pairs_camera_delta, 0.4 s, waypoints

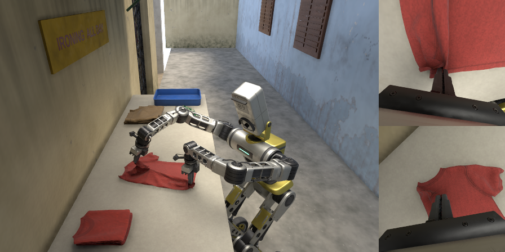R -302 193 1453, -34 74 58, 47 -40 79, 4. L 8 297 1392, 1 89 45, 53 -38 76, 2. Base. Camera 923, -1 -89 -45

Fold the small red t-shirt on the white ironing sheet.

R: position x=-11 y=-1 z=-56 rotation rx=+1.0 ry=-11.8 rz=-3.0 grip=+2 | L: position x=+0 y=+0 z=+0 rotation rx=+0.0 ry=-0.2 rz=-0.1 grip=-2 | base forward=+0 left=+0 turn_left=+0.0
